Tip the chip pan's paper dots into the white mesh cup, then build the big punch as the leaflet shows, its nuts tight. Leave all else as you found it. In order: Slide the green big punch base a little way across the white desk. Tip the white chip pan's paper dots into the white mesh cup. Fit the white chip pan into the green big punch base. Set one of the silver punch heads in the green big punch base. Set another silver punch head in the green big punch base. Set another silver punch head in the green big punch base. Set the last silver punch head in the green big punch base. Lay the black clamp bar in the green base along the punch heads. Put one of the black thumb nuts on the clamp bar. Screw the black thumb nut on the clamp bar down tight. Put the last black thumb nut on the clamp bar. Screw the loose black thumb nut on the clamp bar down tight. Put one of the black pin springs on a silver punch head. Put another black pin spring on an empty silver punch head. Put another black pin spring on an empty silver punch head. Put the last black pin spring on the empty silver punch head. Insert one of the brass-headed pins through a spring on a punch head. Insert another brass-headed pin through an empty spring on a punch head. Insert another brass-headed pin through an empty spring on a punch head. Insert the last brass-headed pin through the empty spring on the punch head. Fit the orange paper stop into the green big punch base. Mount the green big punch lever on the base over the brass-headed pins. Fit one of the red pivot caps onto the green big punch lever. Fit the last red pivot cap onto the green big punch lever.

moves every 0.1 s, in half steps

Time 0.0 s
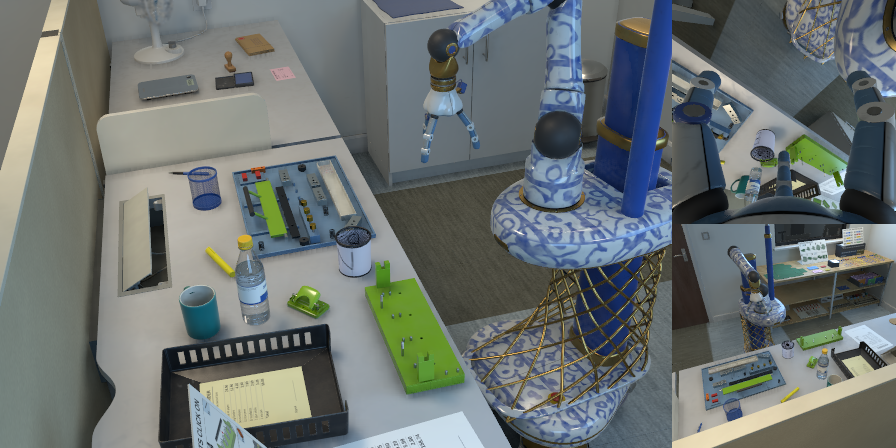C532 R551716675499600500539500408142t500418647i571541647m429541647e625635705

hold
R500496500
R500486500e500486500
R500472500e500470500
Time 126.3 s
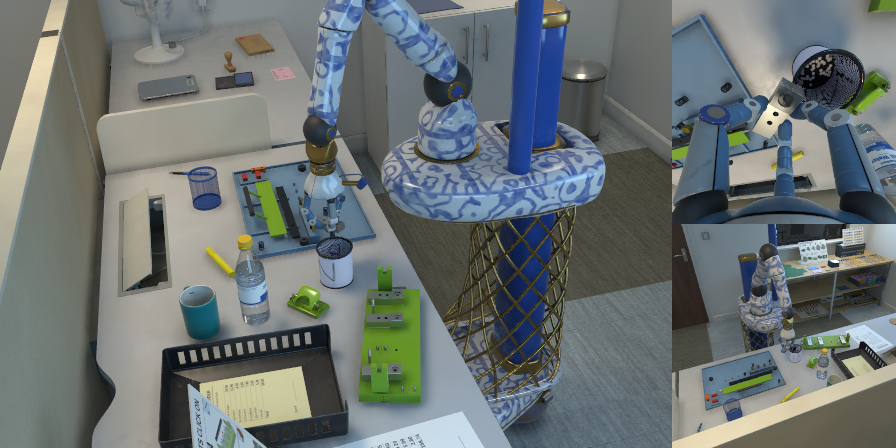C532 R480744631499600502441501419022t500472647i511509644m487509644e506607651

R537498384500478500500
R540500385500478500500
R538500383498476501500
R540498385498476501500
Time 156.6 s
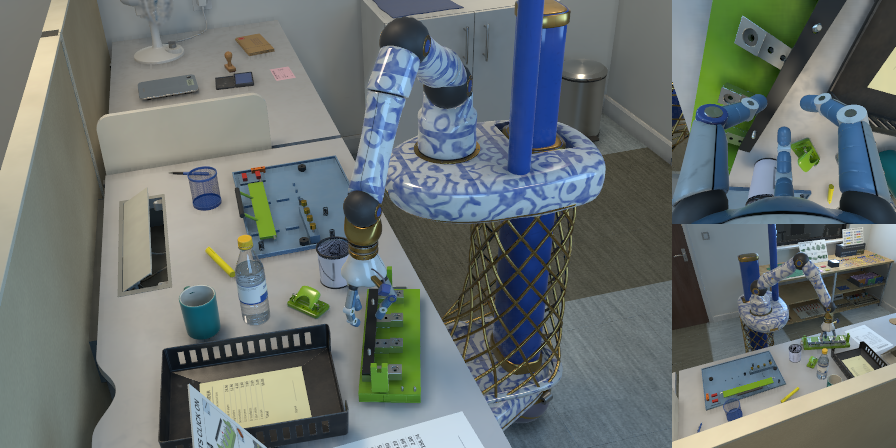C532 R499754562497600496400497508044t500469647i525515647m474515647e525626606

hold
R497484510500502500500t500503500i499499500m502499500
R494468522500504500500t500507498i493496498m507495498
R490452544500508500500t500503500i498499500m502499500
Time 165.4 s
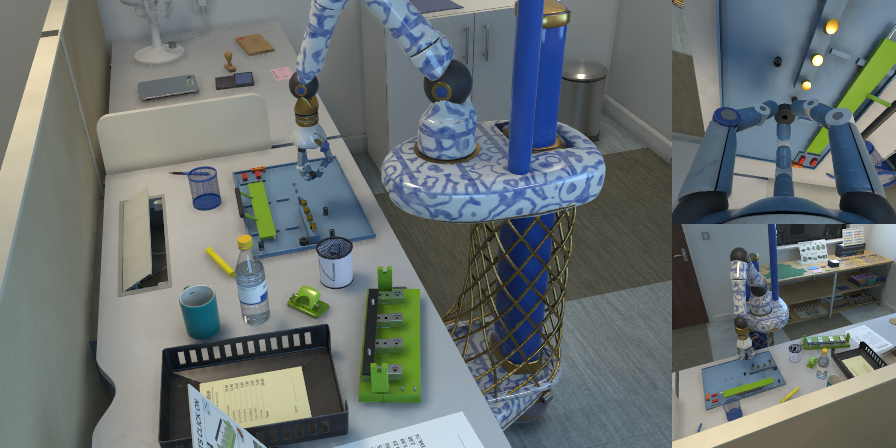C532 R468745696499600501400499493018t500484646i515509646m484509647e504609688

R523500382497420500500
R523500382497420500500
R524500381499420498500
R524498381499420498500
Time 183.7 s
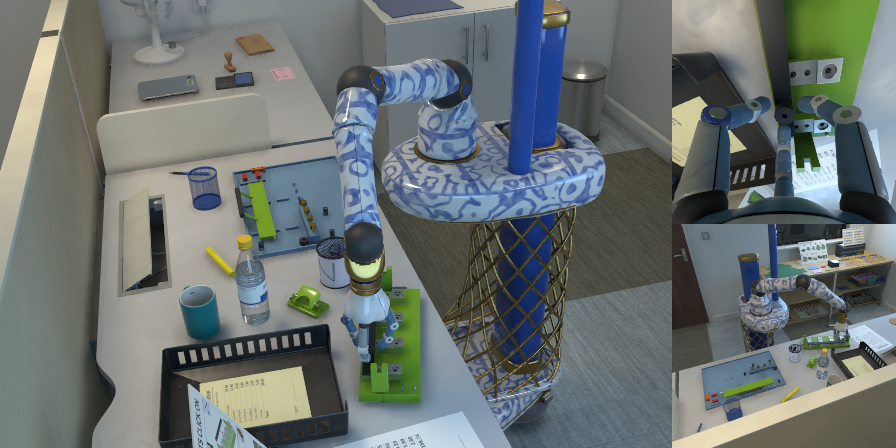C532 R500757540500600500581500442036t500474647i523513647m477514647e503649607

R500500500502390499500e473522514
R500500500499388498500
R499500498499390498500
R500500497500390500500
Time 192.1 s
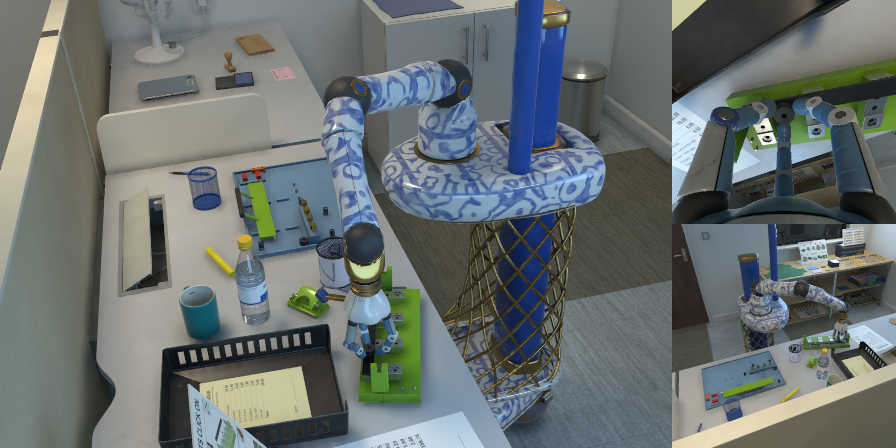C532 R500758540500600500573500568024t500481647i518510647m482511646e496656611

Rt500501500i495498500m504498500
Rt500502499i499499499m500499500
Rt500506497i494497496m505497497
Rt500510496i489494494m510494495
Rt500512494i485492492m514492492
Ri486492493m513492493
Rt500508496i490495495m509494495
Ri491495496
Rt500508497
Rm509495496
hold
R500498500500518500500
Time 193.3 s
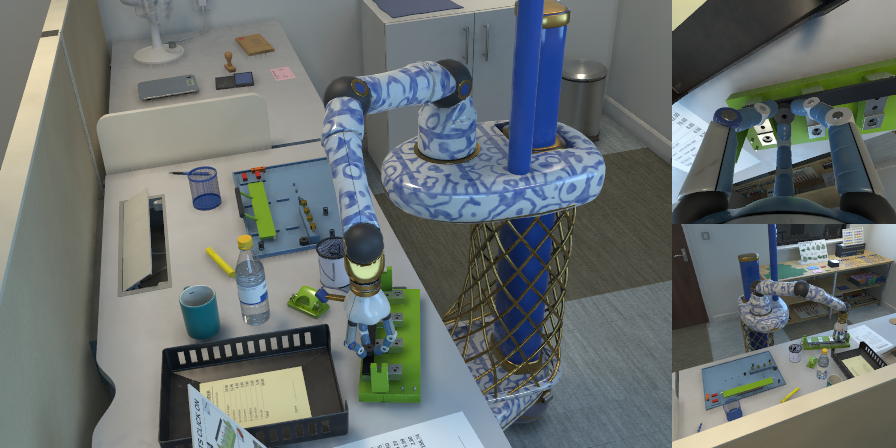C532 R500758540500600500574500568019t500483647i516508646m485509646e496656611

R500498500500564500500
R500498500498602501500
R500498500500616503500t500509496i488495495m510493495
R500500500500620500500t500510496i486494494m511491494e516486491
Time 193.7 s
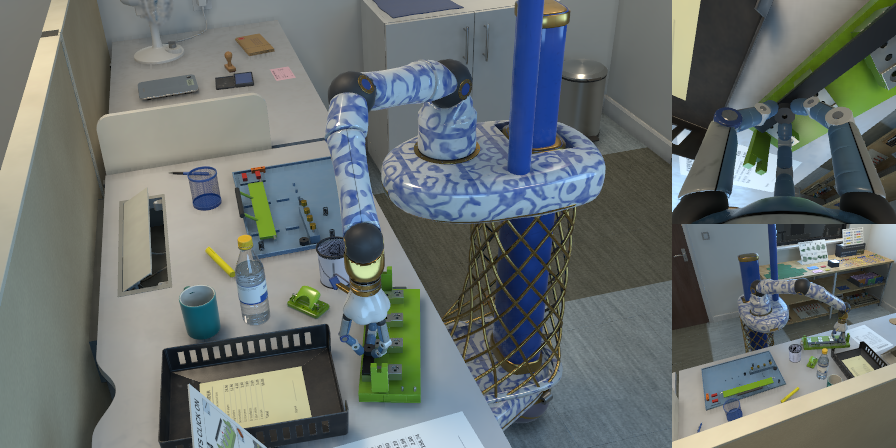C532 R500758540500600500599500510019t500484647i516508647m485510646e499652609

R500498500500618500500t500511495i485494493m512490493
R499498498500620500500
R499500498501618502500m512491493
R499498498500618503500
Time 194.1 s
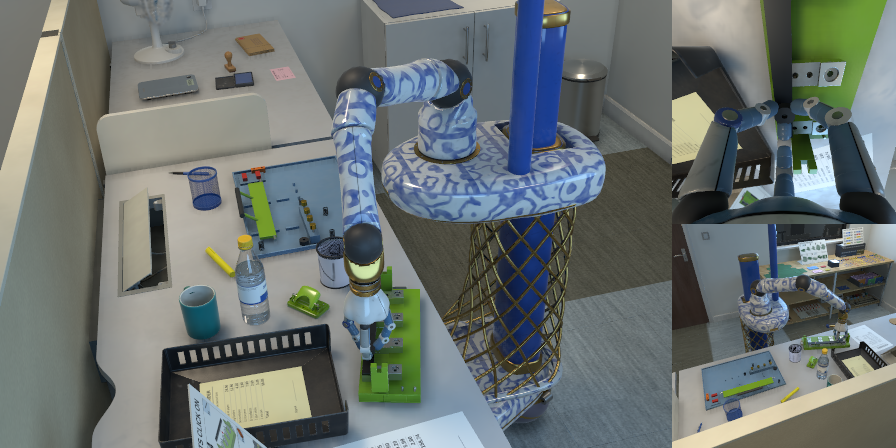C532 R500758540500600500572500431018t500484647i516508647m485509646e503649607

R499498498498620501500
R497498500498620501500
R497500500500620500500
R497498500501620502500e522490489
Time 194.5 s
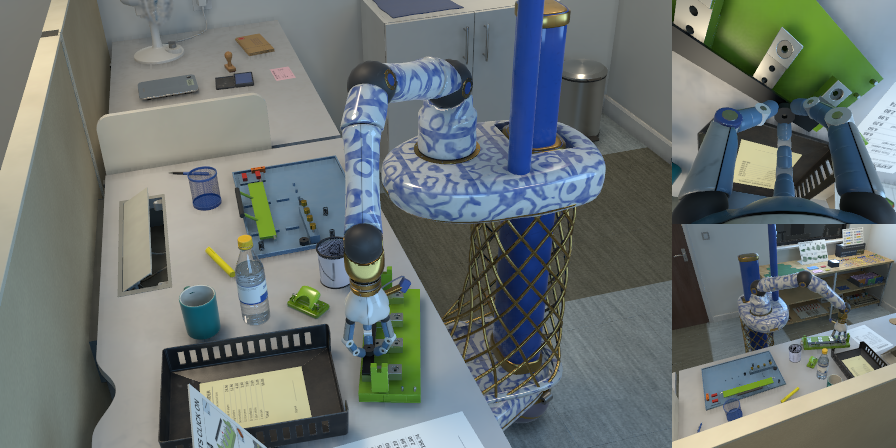C532 R500758540500600500492500400018t500484647i516508647m485509646e509646604

R496498501500620503500
R496500501500620503500
R496498501498620501500
R496498501498620501500i484495492
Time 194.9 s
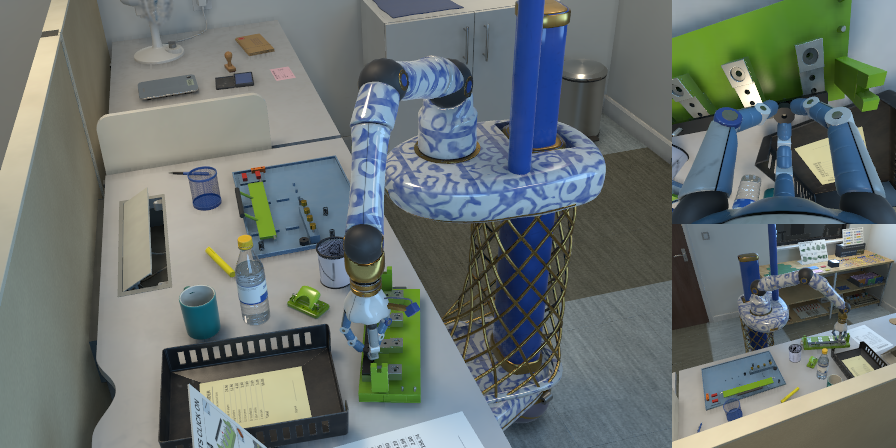C532 R500758540500600500418500442018t500483647i516508646m485509646e514644601

R497498502501620502500
R497498502501620502500
R495500504501620502500
R498498504500620503500
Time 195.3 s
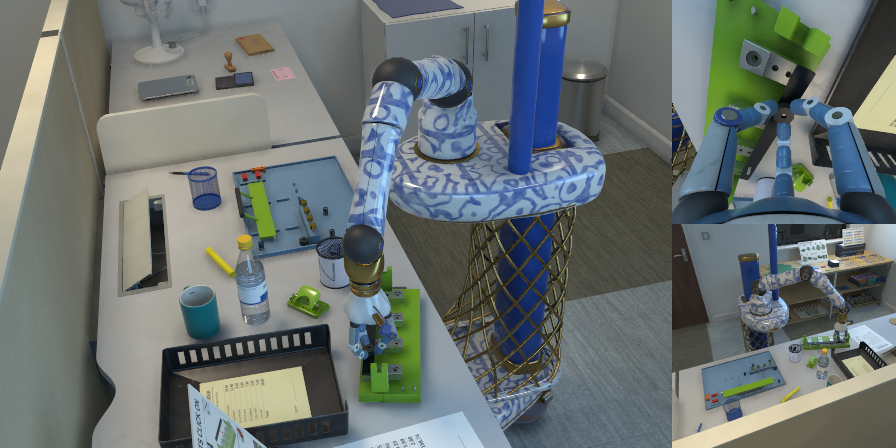C532 R500758539500600500404500526018t500483647i515508646m485508646e521643598

R498498504501620502500i485496493
R498498504501620502500
R498498504501620502500
R500498503501618502500
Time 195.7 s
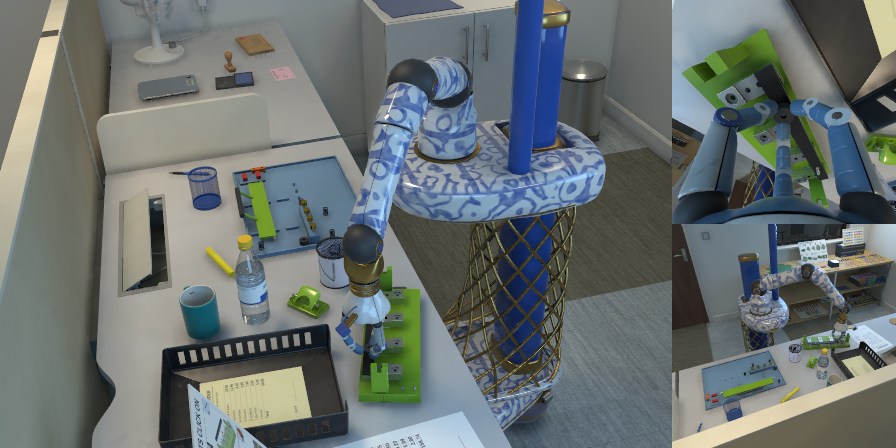C532 R500758539500600500460500591018t500483647i515508646m484508646e528643595

R500498503501618502500
R500498503501602502500t500507497i492497496m508495496
R500498503501560502500t500501499i499499499m502499499
R501498502500524500500t500499500i501500500m500501500
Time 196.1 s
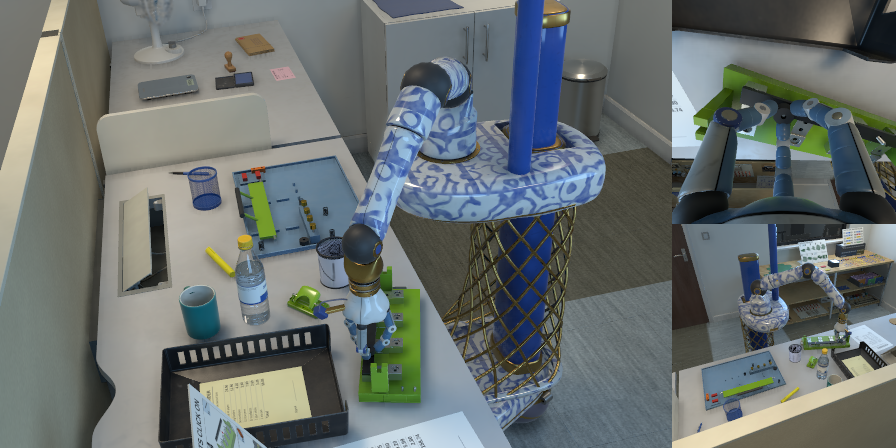C532 R500758540500600500528500596019t500483647i515508646m483509646e534644593

R501498502500506500500t500498500i501501500m499501500
Rt500498500i501501500m499501500
Rt500498500i502502500m498501500
Rt500493500i506504500m494503500
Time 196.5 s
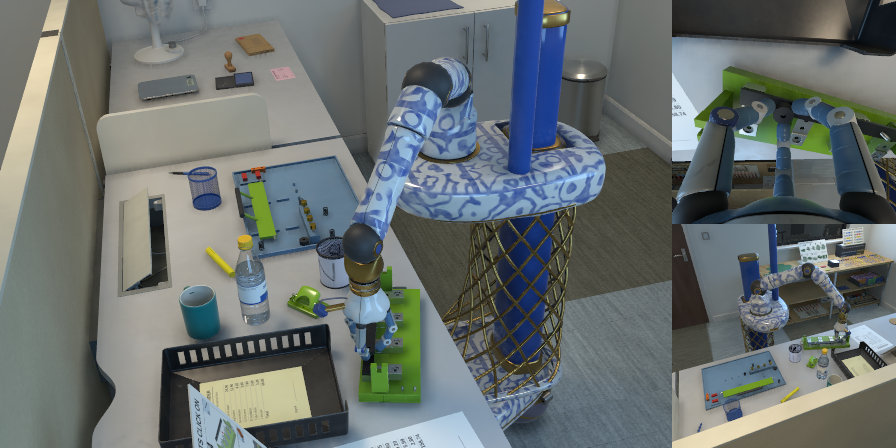C532 R500758540500600500530500595025t500479647i518510646m481510647e534644593

R500500500500498500500m495503500
R500500500500468500500
R498500501500424500500e474494512
R498500501500396500500
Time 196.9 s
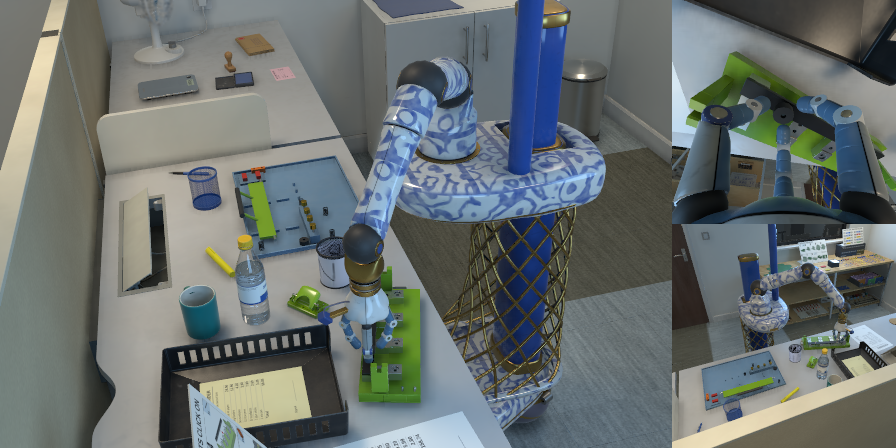C532 R500758540500600500494500600036t500474647i522513647m477513647e532643594

R500500503500390500500
R500500503499390498500
R498498501500388497500
R498498501502388499500
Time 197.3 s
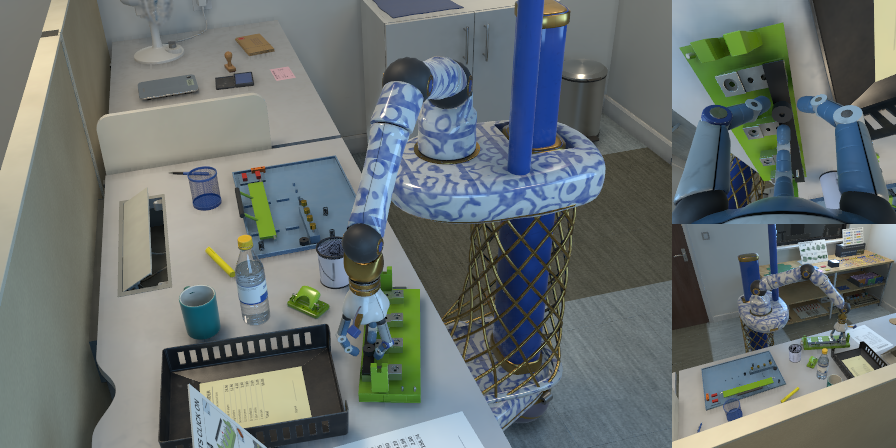C532 R500758540500600500422500563036t500473647i523513647m477513647e525642597

R500500500500388500500
R500500500499390498500
R497500500500388497500
R497500500502390499500
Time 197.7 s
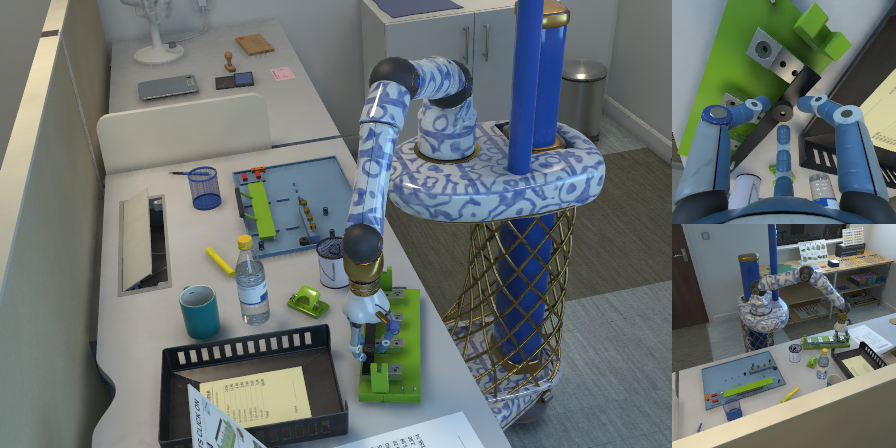C532 R499758540500600500401500486036t500473647i523513647m477513647e519643599

R500500500500390500500
R500500500500390497500
R500500500500390497500
R500500500500388497500
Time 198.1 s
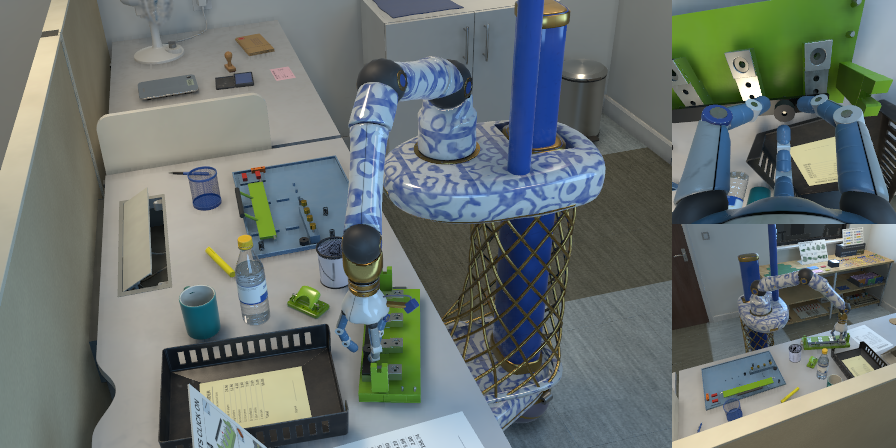C532 R499758540500600500442500419036t500473647i523513647m477513647e513644602

R502498499500388500500e466512515
R499500498500388500500
R500500500502390499500
R502500499500390497500
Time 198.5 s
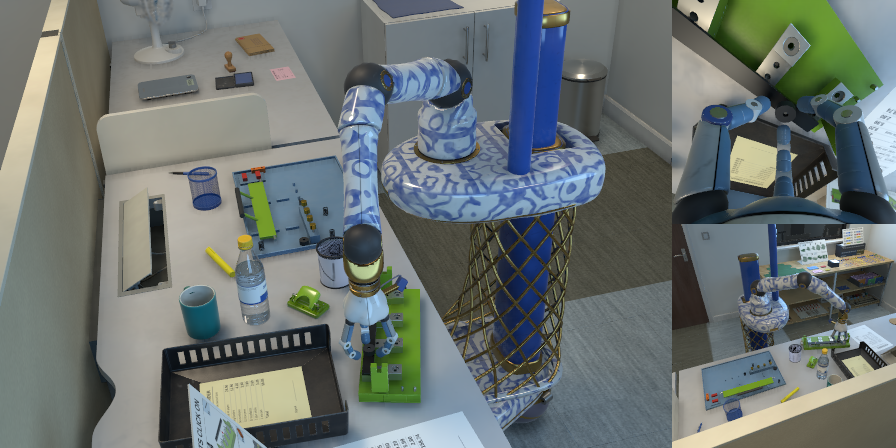C532 R500758540500600500521500402036t500473647i523513647m477513647e507647605

R502500499499390498500
R500500500499390498500
R500498500500390500500
R500500500500388500500
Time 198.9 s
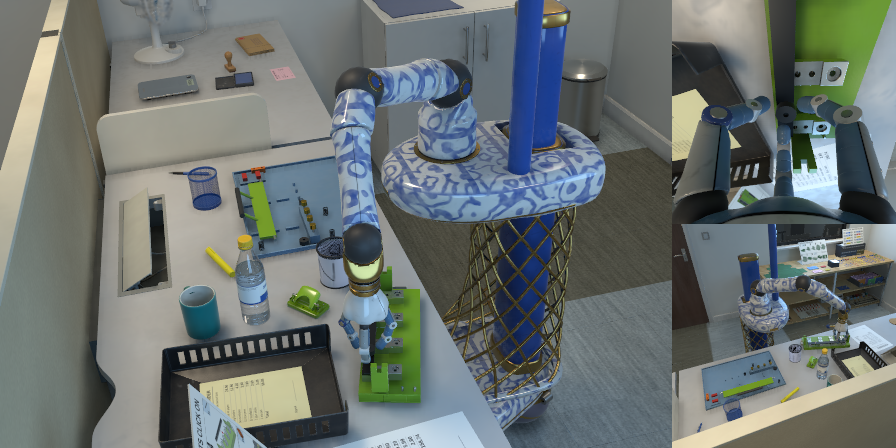C532 R500758539500600500586500449036t500473647i523513647m477513647e502650607

R501500502502390499500
R501500502502388499500
R501500502500388500500
R500500500499390498500
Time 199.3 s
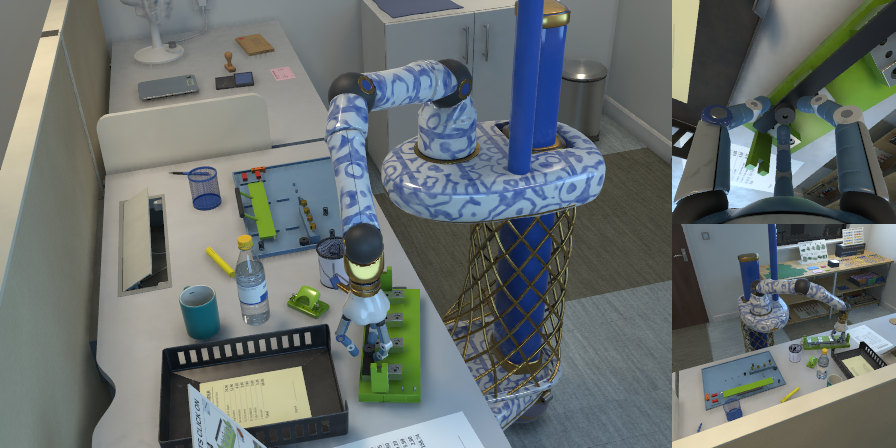C532 R500758540500600500596500528036t500473647i523513647m477513647e498653609

R501500502499392498500t500503499i499500500m501500500e479520513
R500500500500422500500t500506499i496498500m505498500
R500498500500464500500
Rt500505500i496497500m505497500
